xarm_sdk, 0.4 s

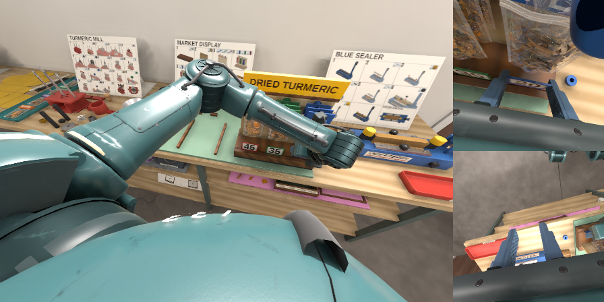R 357 -346 332, 0 0 -100, -18 98 0, 34. L 512 -64 90, 64 13 -76, 20 -98 0, 59. Base. Head 25 49. Camera 100 33 478, 59 27 -76, 42 -91 0
right.set_servo_cartesian([357.1, -345.7, 331.6, 179.9, 0.2, -169.4])
right.set_gripper_position(261)
left.set_servo_cartesian([512.4, -63.5, 90.1, 179.7, -41.0, 11.9])
left.set_gripper_position(456)
base.move(0.0, 0.0, 0.0)
head.move(24.8, 49.1)

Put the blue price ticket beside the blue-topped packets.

right.set_servo_cartesian([357.0, -345.7, 331.6, 179.9, 0.2, -169.4])
left.set_servo_cartesian([514.7, -63.8, 81.8, 179.7, -41.0, 11.9])
left.set_gripper_position(379)
base.move(0.2, 0.1, 0.0)
head.move(25.0, 49.1)
